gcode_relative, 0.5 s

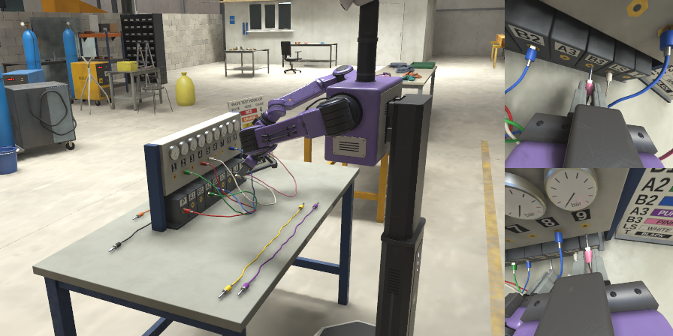R 629 -227 214, 64 4 -77, 7 -100 0, 14. L 595 -92 112, 66 -17 -73, 8 -96 28, 14. Base. Camera -369 1524 729, 47 -83 -30, -87 -49 -2

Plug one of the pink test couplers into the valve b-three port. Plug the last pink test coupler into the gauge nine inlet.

T1 G91 G1 X10.5 Y1.2 Z-7.8 A0.0 B0.0 C0.0 S0.0
T2 G91 G1 X6.8 Y-5.5 Z-22.9 A-0.2 B0.0 C-0.4 S0.0
